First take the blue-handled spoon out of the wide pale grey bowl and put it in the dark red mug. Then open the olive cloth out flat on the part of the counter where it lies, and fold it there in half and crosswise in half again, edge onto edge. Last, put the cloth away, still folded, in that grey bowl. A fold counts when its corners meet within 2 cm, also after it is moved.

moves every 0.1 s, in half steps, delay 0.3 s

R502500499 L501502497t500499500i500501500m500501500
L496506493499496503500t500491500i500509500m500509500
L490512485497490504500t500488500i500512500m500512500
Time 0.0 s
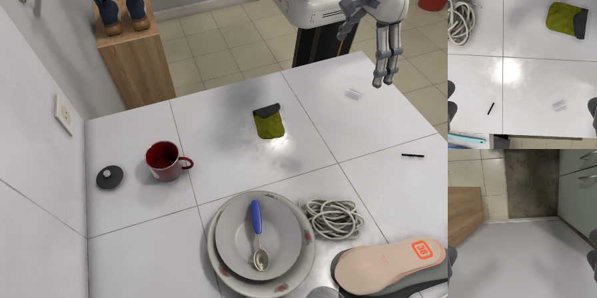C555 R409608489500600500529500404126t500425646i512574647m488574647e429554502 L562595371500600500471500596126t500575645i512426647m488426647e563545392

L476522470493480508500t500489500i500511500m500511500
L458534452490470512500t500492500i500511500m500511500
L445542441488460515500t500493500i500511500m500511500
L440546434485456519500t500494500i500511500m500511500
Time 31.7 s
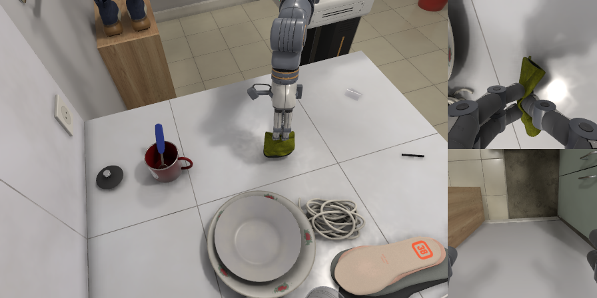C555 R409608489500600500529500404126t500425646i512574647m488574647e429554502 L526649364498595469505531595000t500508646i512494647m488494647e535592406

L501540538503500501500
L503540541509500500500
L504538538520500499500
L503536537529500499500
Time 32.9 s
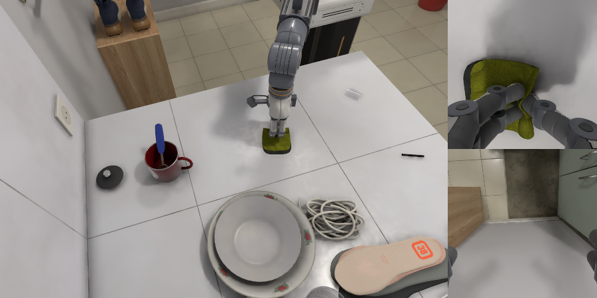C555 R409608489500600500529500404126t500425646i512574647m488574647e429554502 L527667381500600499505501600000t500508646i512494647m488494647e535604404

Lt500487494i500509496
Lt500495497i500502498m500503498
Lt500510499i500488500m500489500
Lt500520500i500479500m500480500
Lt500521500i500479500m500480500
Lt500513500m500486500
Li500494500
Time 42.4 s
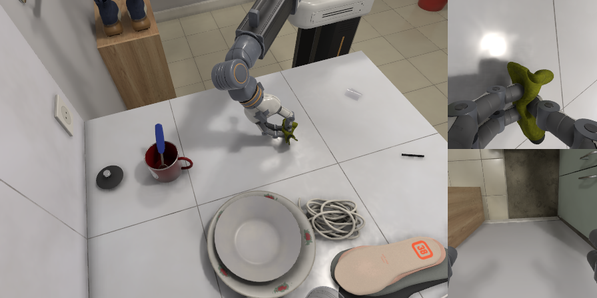C555 R409608489500600500529500404126t500425646i512574647m488574647e429554502 L531661376557582499582443497000t500511645i512494646m488494646e508609397

L481512498501500520500
L484508499500500527500
L487506500501500533500
L489504501501500538500
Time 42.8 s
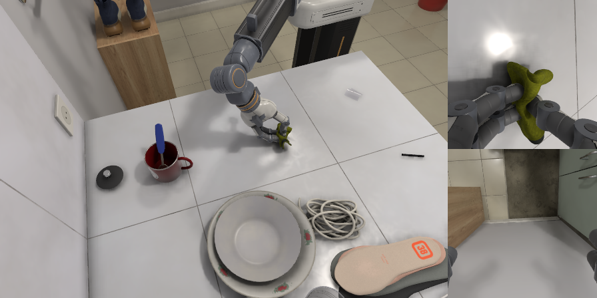C555 R409608489500600500529500404126t500425646i512574647m488574647e429554502 L526665376551586498586449498000t500511645i512494646m488494646e508609397

L490502498501500538500
L492504497501500538500
L495506498501500538500
L496506500501500533500
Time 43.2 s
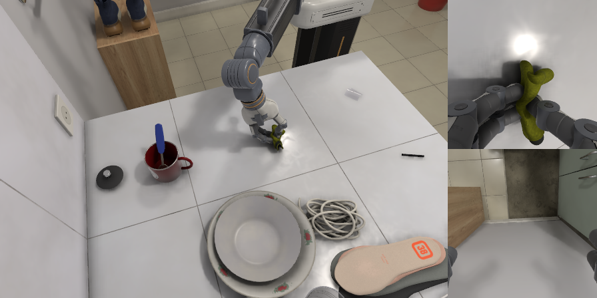C555 R409608489500600500529500404126t500425646i512574647m488574647e429554502 L523666376529596499596471497000t500511645i512494646m488494646e517605398

L497506499501500529500
L499506498500500518500
L501504497
hold
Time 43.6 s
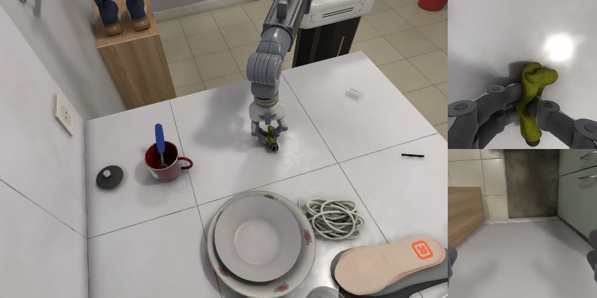C555 R409608489500600500529500404126t500425646i512574647m488574647e429554502 L521667376505600500600495497000t500511645i512493647m488493646e528604398

hold
L500504500t500478488i500517491m500517491
L497506499502500499500t500485492i500510494m500510494
L496506500t500500498i500496499m500496499
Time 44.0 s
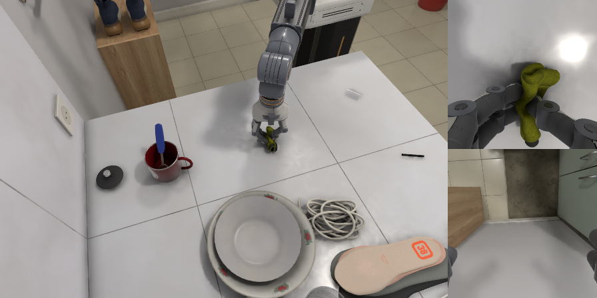C555 R409608489500600500529500404126t500425646i512574647m488574647e429554502 L520667376500600500600500497000t500511645i512493647m488493646e529604398

L495504498t500511500i500486500m500486500
L495502498t500514501i500485501m500485501
L495502498t500514502i500487501m500487501
L496502500499500503500t500510501i500494500m500495500
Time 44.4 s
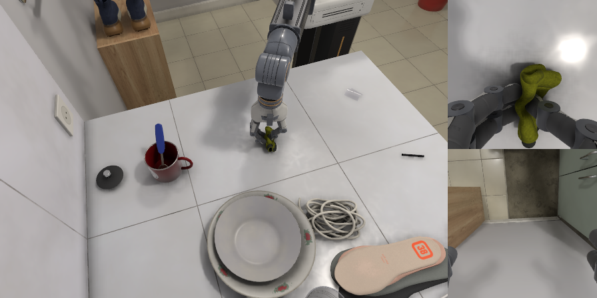C555 R409608489500600500529500404126t500425646i512574647m488574647e429554502 L519668376500600500600500497007t500513644i512489646m488488646e528605398

L497502499501500506500t500507501i500499500
L499500498500500513500m500501500
L499500498501500520500t500502501
L502498499502500530500
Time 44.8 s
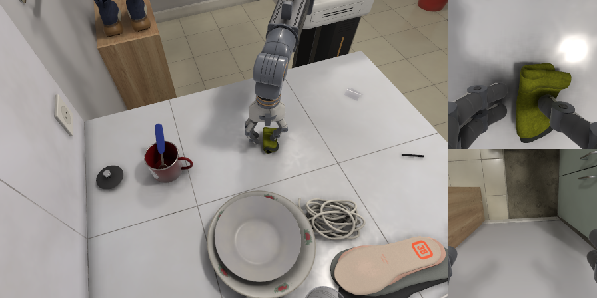C555 R409608489500600500529500404126t500425646i512574647m488574647e429554502 L518667376499600500600501497032t500526645i512477647m488477646e528604398

L506498499501500538500t500499500
L509498500500500540500t500498500
L508500498501500538500t500497500
L505502497501500524500
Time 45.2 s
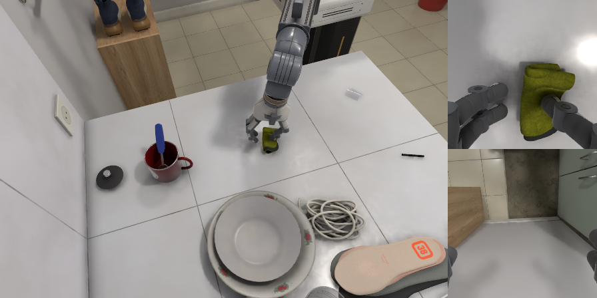C555 R409608489500600500529500404126t500425646i512574647m488574647e429554502 L518666376480598501598520498033t500527646i512478647m488478647e537604398

L504504498499500512500t500499500
hold
Lt500500501
L501502497501500502500t500497501i500505500m500504500
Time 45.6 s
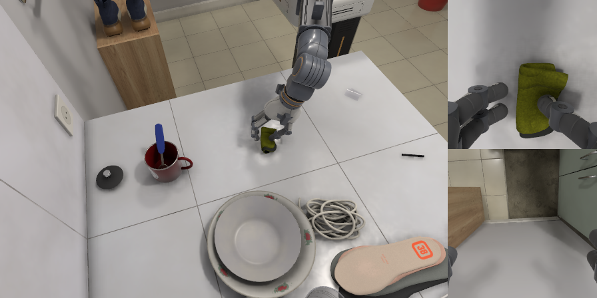C555 R409608489500600500529500404126t500425646i512574647m488574647e429554502 L518665376463593501593537498029t500523645i512478647m488478647e546606398

L504502498501502511500t500493500m500505500
L508500498501502520500t500495500i500505500m500505500
L511500499501500524500t500495500i500506500m500505500
L513498498501500524500t500496500i500505500m500505500
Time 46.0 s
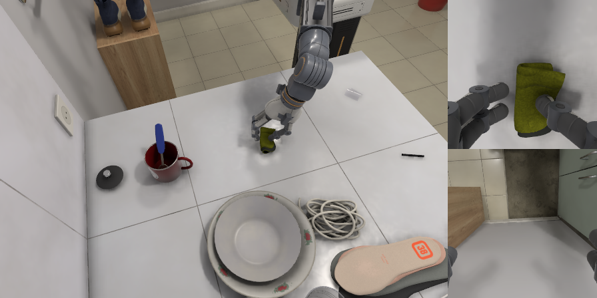C555 R409608489500600500529500404126t500425646i512574647m488574647e429554502 L518665376460592501592540497022t500520646i512481647m488481647e547607398

L510500497501500520500t500495498i500504498m500504498
L510502497502500513500t500498500i500502500m500503500
L506506499501500502500t500496499i500504499m500504499
L504506500501500493500t500492497i500507498m500506498
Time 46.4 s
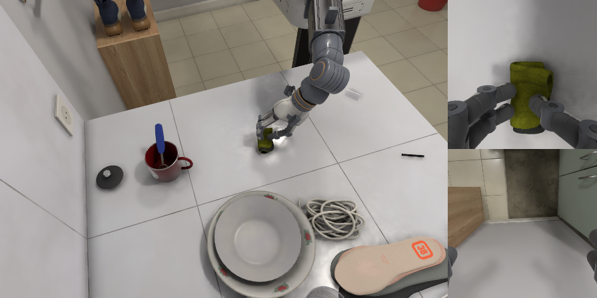C555 R409608489500600500529500404126t500425646i512574647m488574647e429554503 L520665376446584502584554498010t500514645i512487646m488486646e556610398

L497506499499500480500t500501501i500500501m500500501
L495508498500500469500i500497501m500498501
L495508498499500462500t500505502
L495508498498500461500
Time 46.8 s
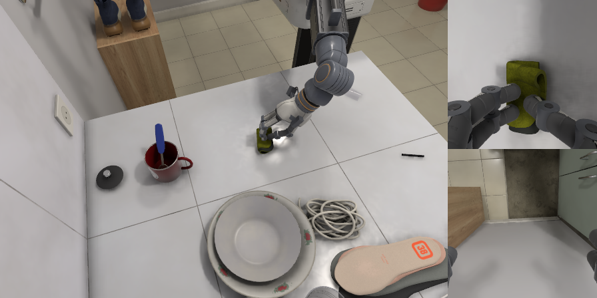C555 R409608489500600500529500404126t500425646i512574647m488574647e429554503 L521665376450587502587550498000t500508643i512491645m488491645e554609398

L495508498498500461500t500502500
L495510498500500460500t500502501
L495510498499500462500t500503501
L495512498499500467500t500504501
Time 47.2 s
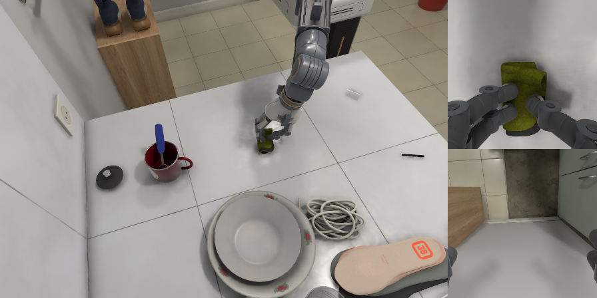C555 R409608489500600500529500404126t500425646i512574647m488574647e429554502 L520667376475597501597525497007t500512645i512488646m488488646e541606398

L497512499500500473500
L501512497500500482500t500504502m500499501
L504514498500500491500t500504502i500499501
Lt500499500i500500501m500500501
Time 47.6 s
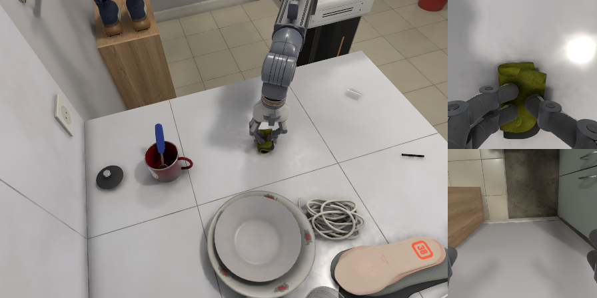C555 R409608490500600500529500404126t500425646i512574647m488574647e429554502 L519668376499600500600501497008t500513645i512488646m488489646e529605398

Lt500494498i500503500m500502500
L504514498502500499500t500495498i500502500
hold
Lt500499500i500499501m500500501
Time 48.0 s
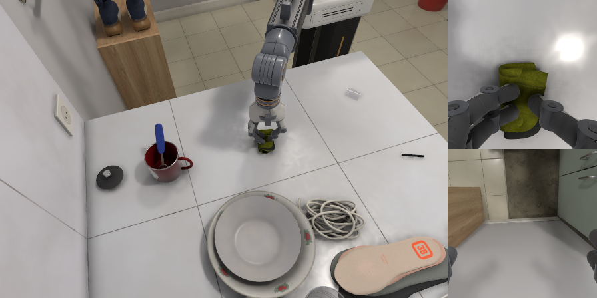C555 R409608489500600500529500404126t500425646i512574647m488574647e429554502 L519668376503600499600497497006t500513645i512490645m488490645e527605398

Lm500499501
Lt500501500i500498501m500498501
L507510501501500515500t500502500i500497501m500497501
L510508502502498535500t500505501i500494502m500494502
L510504502504498543500t500506501i500492502m500492502
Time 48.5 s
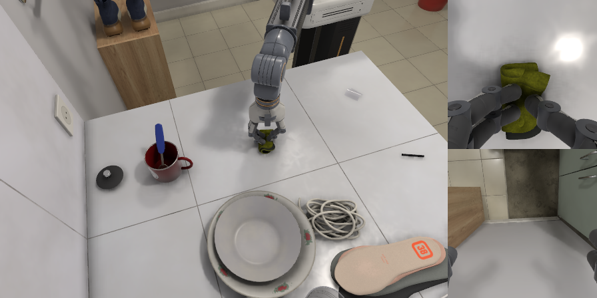C555 R409608489500600500529500404126t500425646i512574647m488574647e429554502 L519668376503600500600497497003t500511645i512491645m488491645e526605397

L504498500503500541500t500507501m500493501
L504494498500498540500t500507501i500494501m500493501
L506494499499492541500t500506501m500496500
L508494498498474539500t500505501i500499500m500499500
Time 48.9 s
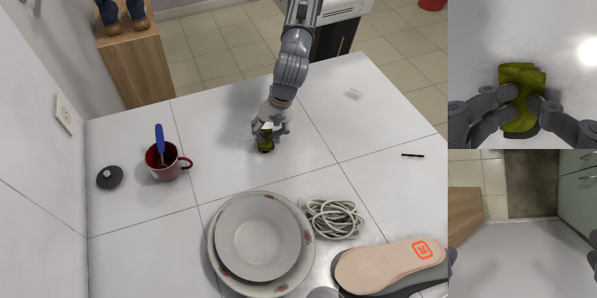C555 R409608489500600500529500404126t500425646i512574647m488574647e429554502 L520667376479598501598521498013t500515645i512485646m488485646e539605398

L507496496497456538500
L507498496496436527500t500502501
L506500495495424516500
L504502495496416509500t500500501
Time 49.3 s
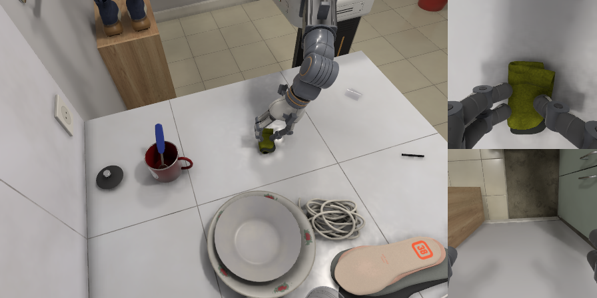C555 R409608489500600500529500404126t500425646i512574647m488574647e429554502 L520665376453588493587547513022t500521646i512482647m488482646e552609403

L504502495497414504500t500499500
L504500494503418496500t500499500
L501502493508424494500
L501504493515440490500t500499500
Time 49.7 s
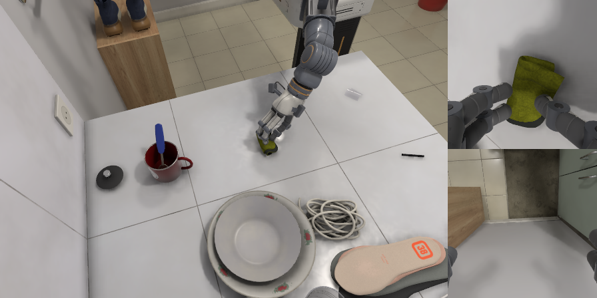C555 R409608489500600500529500404126t500425646i512574647m488574647e429554502 L521665374459584465563554556021t500520646i512482647m488482646e551610418

L501506493525458487500
L502508490531476486500t500499499
L500512491531490486500
L498512492532498488500
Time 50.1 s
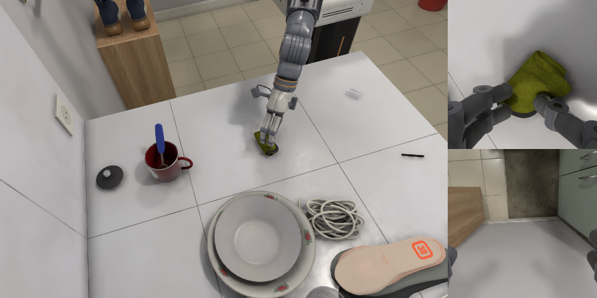C555 R409608489500600500529500404126t500425646i512574647m488574647e429554502 L522666373483590461536543583020t500519646i512482647m488482646e540607419

L499512494532500488500
L499514494532500488500t500501501
L499514494532500488500
L499516494529500490500t500503502
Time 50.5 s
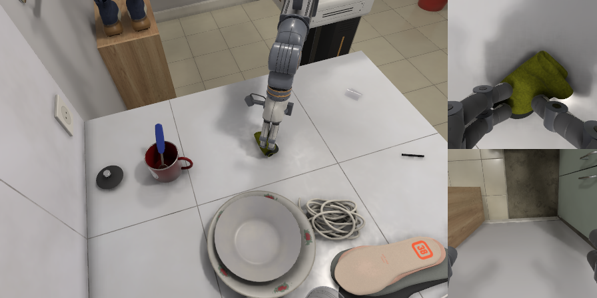C555 R409608489500600500529500404126t500425646i512574647m488574647e429554502 L522668372493598482535519591018t500517644i512482647m488482646e534605405

L500518496523502493500
L502518499515502495500t500503501
hold
Lm500499502
